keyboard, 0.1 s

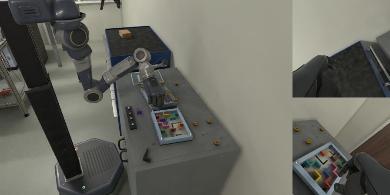R 52 552 671, 3 100 -8, 44 -9 -90, 7, tips 15 31 125, 15 63 126, 6 43 74, -10 40 66, -21 40 59. L -234 260 1325, 0 100 0, -90 0 -45, 96, tips 15 12 123, 21 -106 124, 4 -106 125, -13 -107 122, -28 -104 102. Base. Camera 643, 0 60 80, 100 0 0

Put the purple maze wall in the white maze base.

R> a5 w4 q4 x1
